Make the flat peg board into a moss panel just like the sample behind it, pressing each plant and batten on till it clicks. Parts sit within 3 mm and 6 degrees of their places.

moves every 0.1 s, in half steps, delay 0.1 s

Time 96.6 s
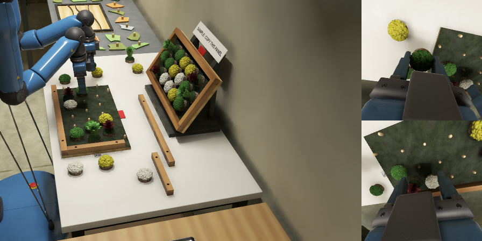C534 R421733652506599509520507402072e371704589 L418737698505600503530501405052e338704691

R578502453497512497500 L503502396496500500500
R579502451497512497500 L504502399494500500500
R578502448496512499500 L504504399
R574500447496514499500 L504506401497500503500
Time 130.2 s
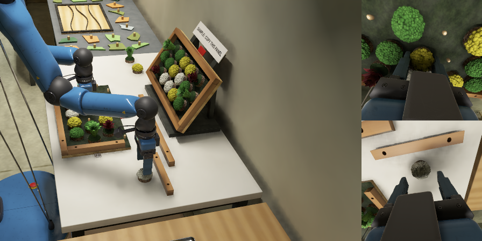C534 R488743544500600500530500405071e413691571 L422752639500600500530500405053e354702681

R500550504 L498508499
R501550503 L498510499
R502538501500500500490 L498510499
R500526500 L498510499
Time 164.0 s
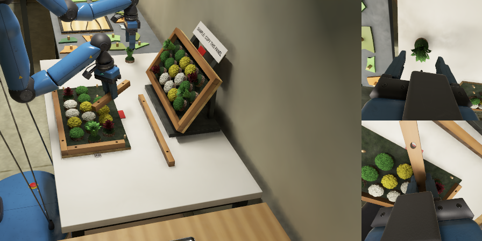C534 R446728634515599505579491439021e376704592 L457735769500600500529500404074e390679725

R435500591511528506500
R435498591511528506500
R435496591510528508500
R438496590509530510500
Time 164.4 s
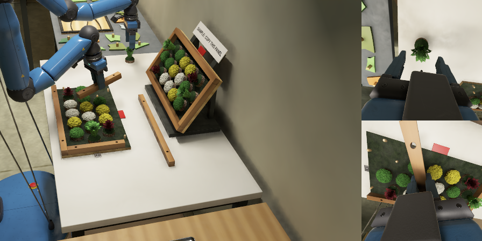C534 R432728653512599509564499423021e376704594 L457735769500600500529500404074e390679725

R440500590506530511500
R440506590505528510500
R438514590502528511500
R439528586495528513500
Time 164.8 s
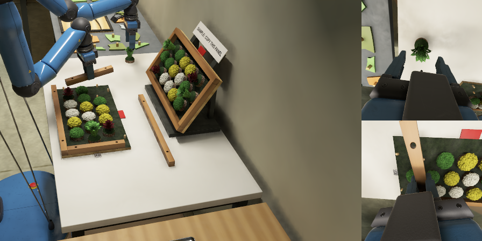C534 R418730673507599510545505411021e378702602 L457735769500600500529500404074e390679725

R444542579491526514500
R456552560489520511500
R470556540491514507500
R484548520494506504500
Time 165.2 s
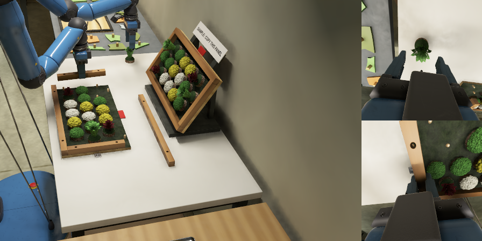C534 R409741686501600501530501405021e380700613 L457735769500600500529500404074e390679725

R495534507
R499516502
R500504500
hold
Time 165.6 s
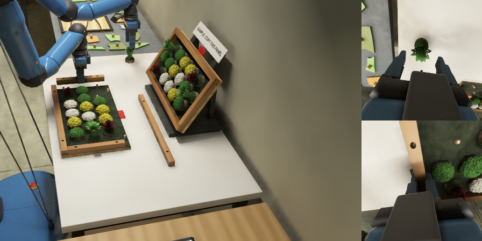C534 R408745687500600500530500405021e380700613 L457735769500600500529500404074e390679725

hold
R501504503
R500508504
R501510503
R500512500
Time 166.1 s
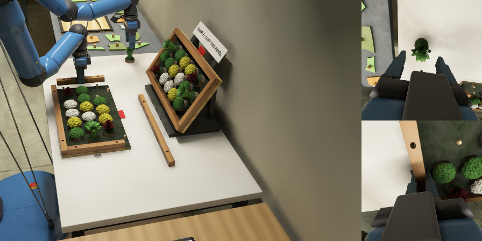C534 R408747688500600500530500405021e380700614 L457735769500600500529500404074e390679725

R499512497
R497510497
R496508499
R498506499
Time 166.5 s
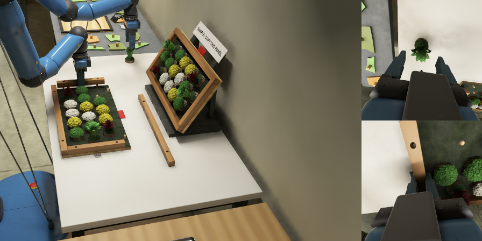C534 R408749688500600500530500405021e380700613 L457735769500600500529500404074e390679725

R500506500
R503506499
R500508500
R498508499
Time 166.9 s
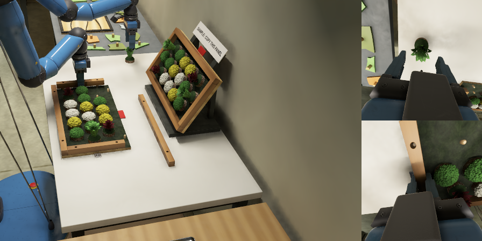C534 R408750688499600500530500405021e379700613 L457735769500600500529500404074e390679725

R500508500
R501504503
R502502501
R503500499
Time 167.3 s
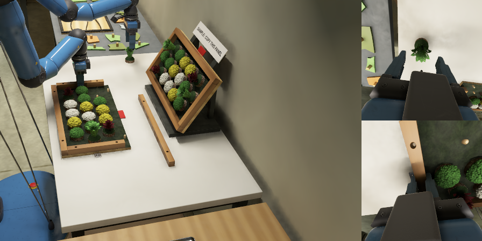C534 R407752688499600500530500405021e379700613 L457735769500600500529500404074e390679725

hold
hold
L499530502
L499560502
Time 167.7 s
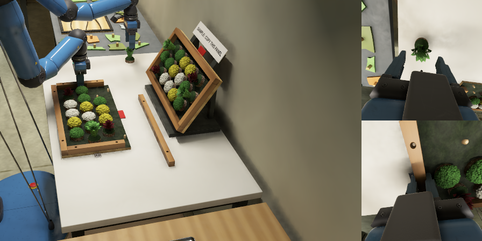C534 R407752687500600500530500405021e379700612 L457736769500600500529500404074e390679725

R502504501 L498574499
R502510501 L499572497
R502514501 L499558497
R502512501 L500536500502500501489
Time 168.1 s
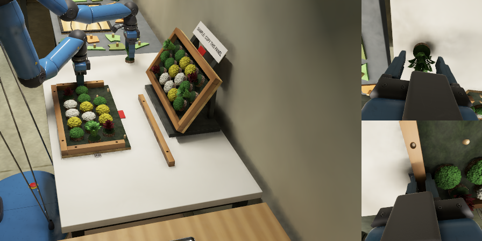C534 R407753687499600500530500405021e379700612 L456751769499600500529500404074e391678726

R504510501 L501522503
R504510500 L501514503
R504512500 L499508502
hold
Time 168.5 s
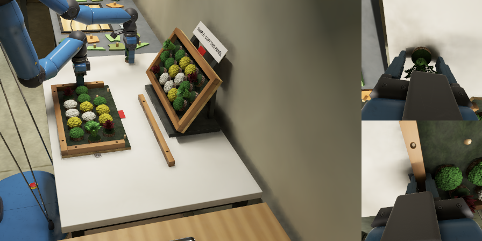C534 R407753687499600500530500405021e379700613 L456756769499600500529501404066e391677726

L502502501
L504502501500500500478
hold
hold
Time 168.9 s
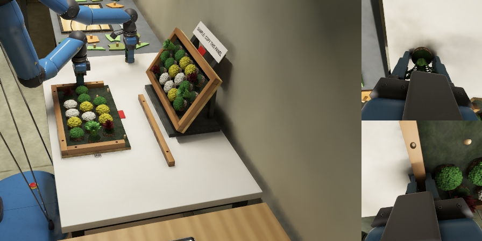C534 R407753687499600500530500405021e379700613 L456756769499600501529501404052e392677726

hold
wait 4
L504504501
hold
L504504501
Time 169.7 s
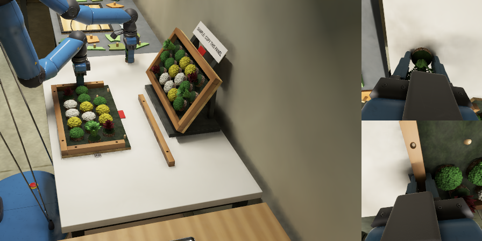C534 R407753687499600500530500405021e379700613 L456756769499600501529501404052e392677727

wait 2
R504504501
R504498501
R504494501
hold
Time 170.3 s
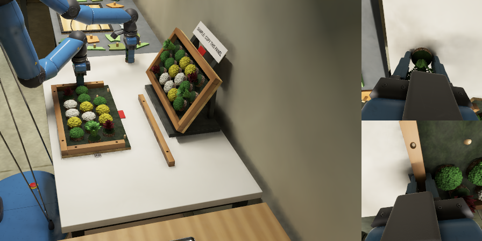C534 R407753687499600500530500405021e379700612 L457756769499600500529501404052e392677727

R504492500
hold
hold
R504498501
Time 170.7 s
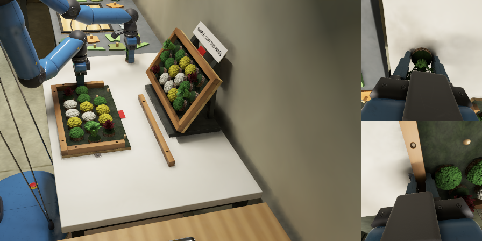C534 R407753687499600500530500405021e379700612 L457756769499600500529501404052e392677727

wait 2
R504502501
R503506499
R503510499
R503512499
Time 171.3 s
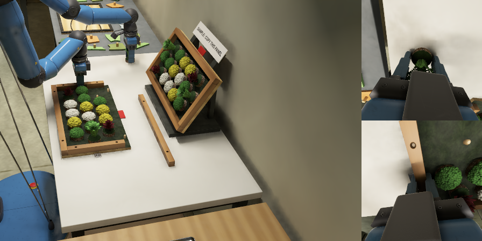C534 R407753687499600500530500405021e379700612 L457756769499600501529501404052e392677727

R503512499
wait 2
R503508499
R503504499
R503500499
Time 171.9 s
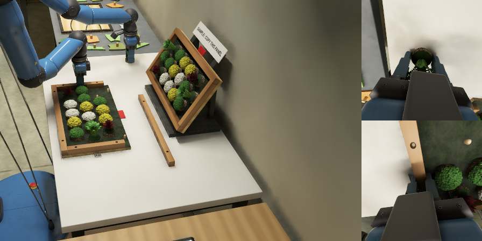C534 R407753687499600500530500405021e379700612 L457756769499600500529501404052e392677727

R504498500
hold
R504496500
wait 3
R504502500500500500515 L501474498
R505506498500500500510 L498444489
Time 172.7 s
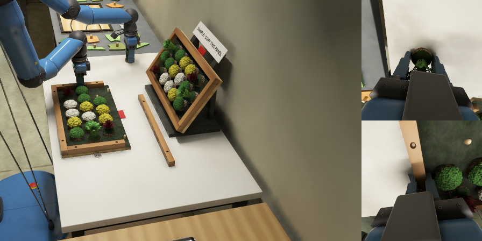C534 R407753687499600500530500405021e379700612 L456755769499600500529501404052e391678726

L493434461
L489442434
L486456420
L482470423
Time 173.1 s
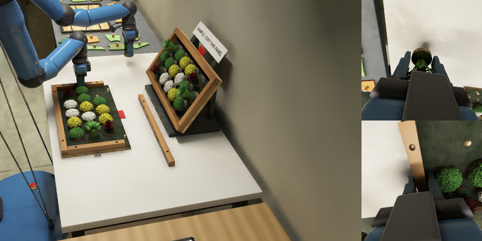C534 R408754687499600500530500405031e379700612 L455742759500600501529501404052e384687717

L486486452
hold
L500500500
hold
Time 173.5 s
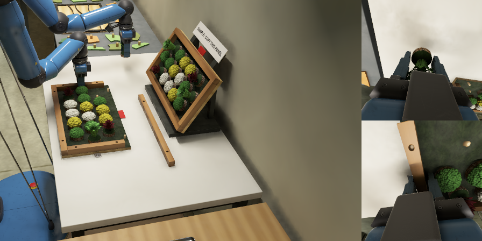C534 R408754687499600500530500405031e379700612 L452739750499600501529501404052e382689714

hold
hold
L499496497
hold
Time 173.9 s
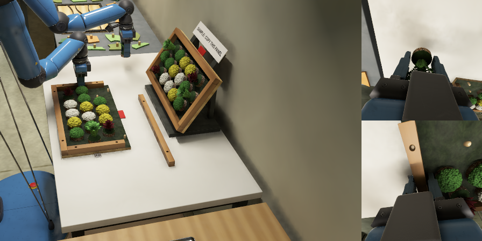C534 R408754687499600500530500405031e379700612 L453739751499600500529501404052e382689714

L498498499
hold
hold
R499470502
R501438498 L498498495
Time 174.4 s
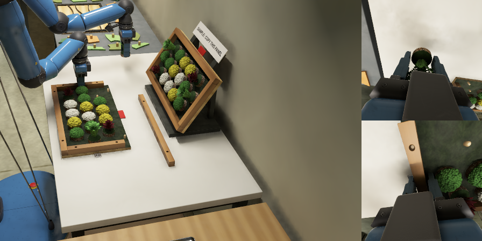C534 R408754687499600500530500405031e379700612 L452739750499600500529501404052e382689714

R515428484500492500500 L490492470
R532434465500484500507 L481488443
R554454448501476498500 L476492422
R570476435501470498500 L472498410
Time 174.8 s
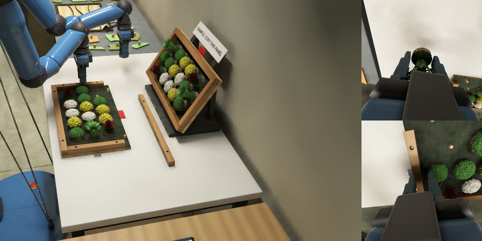C534 R413739682500600501538501407031e381701610 L450738742500600501529501404052e377694708

R576492424501466498500 L471500401
R577498422501464498500 L472498399
R575500422499466497500 L474498400498500499500
R574500423499466497500 L474498400
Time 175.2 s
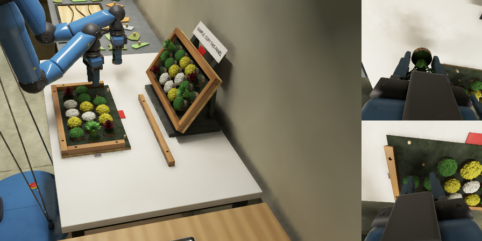C534 R429737666500600502560501420038e383702603 L443737721500600501529501404052e367699698

R574500423499464497500 L474498400499500497500
R573500425499466497500 L476498401
R572500425497466497500 L474502400499500497500
R573498425496466499500 L472506399
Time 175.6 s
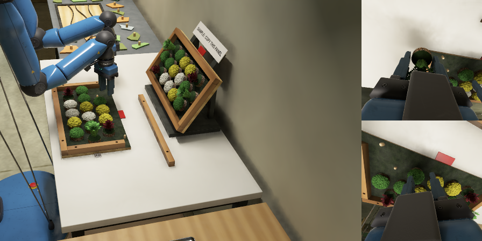C534 R445737649501600502579500439038e386702600 L438737699502600501530501404052e359702692

R573498427496466499500 L469506401496500499500
R570498428497464501500 L471506403
R569500426497464501500 L473516415499500502500
R570500424497466501500 L480530430499500504500
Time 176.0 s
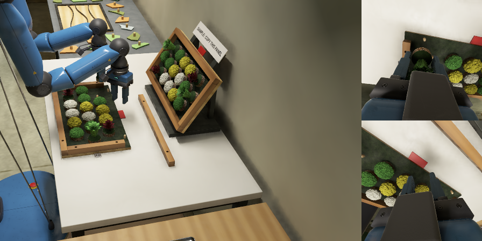C534 R461737633500600501592500462038e393700598 L431738677503600500530499404052e353703688

R573500425498466499500 L489538457499500504500
R575500428498466499500 L496538481
R575498426498466499500 L502532494499500502500
R575496426498466499500 L503522499
